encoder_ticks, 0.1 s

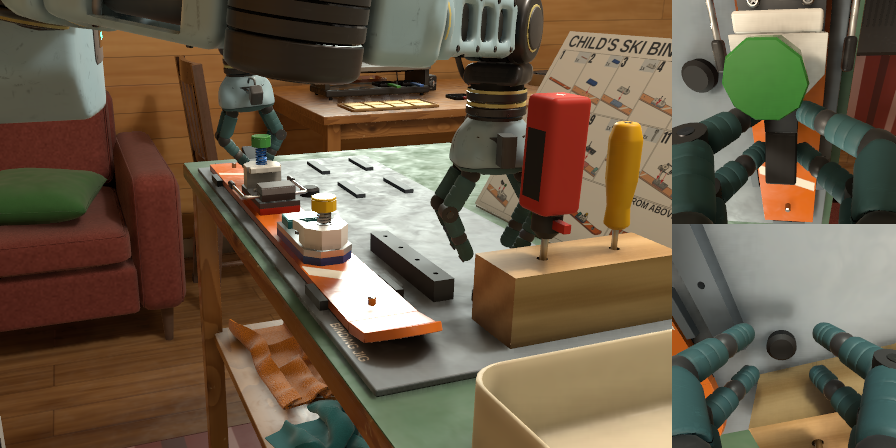R joints 79 59 -86 97 -97 86 -127, 491 -318 888, 0 0 -100, 97 -26 0, 40, tips 19 -28 131, 19 28 131, -19 28 131, -19 -28 131. L joints 65 62 -79 135 -110 89 -110, 351 166 890, 7 2 -100, -100 4 -7, 17, tips 19 14 128, 19 -19 131, -19 -18 131, -19 15 129. Torso joints 681. Base. Camera 89 -955 1140, 32 90 -30, 94 -34 0
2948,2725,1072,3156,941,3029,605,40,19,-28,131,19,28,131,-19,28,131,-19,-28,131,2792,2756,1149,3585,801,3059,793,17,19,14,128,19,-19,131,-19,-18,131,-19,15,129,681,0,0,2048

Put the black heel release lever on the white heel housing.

2948,2726,1072,3158,940,3028,605,41,19,-28,131,19,28,131,-19,29,131,-19,-28,131,2795,2758,1153,3589,805,3058,794,1,19,-13,113,19,24,101,-19,24,102,-19,-24,101,681,0,0,2048
